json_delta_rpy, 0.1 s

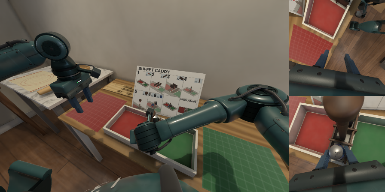R 351 62 80, 48 13 -87, 24 -97 0, 47. L 344 302 242, 0 0 -100, -100 0 0, 51. Base. Camera 114 17 500, 78 16 -61, 20 -98 0

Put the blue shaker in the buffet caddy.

{"right": {"position": {"x": -0.1, "y": 0.0, "z": -1.5}, "grip": 0.37}}
